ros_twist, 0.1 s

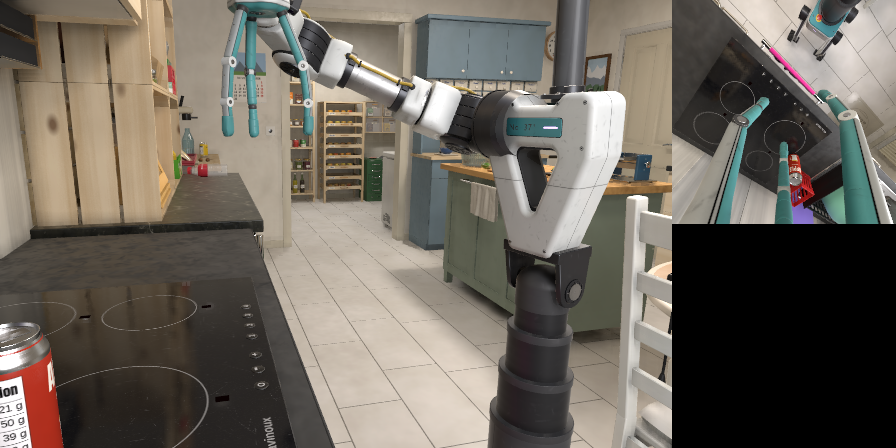R 549 -76 319, 0 0 -100, 0 100 0, 99, tips 0 -35 215, 56 35 210, -57 33 210. Camera 785 605 325, -45 -86 -22, -89 46 1

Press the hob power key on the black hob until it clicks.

twist: {linear: {x: 0.000, y: 0.000, z: 0.000}, angular: {x: 0.00, y: 0.00, z: 0.00}}
gripper: {position: 0.042}
thumb: {thumb_x: 0.000, thumb_y: 0.218, thumb_z: -0.153}
index: {index_x: -0.102, index_y: -0.061, index_z: -0.026}
middle: {middle_x: 0.101, middle_y: -0.056, middle_z: -0.016}
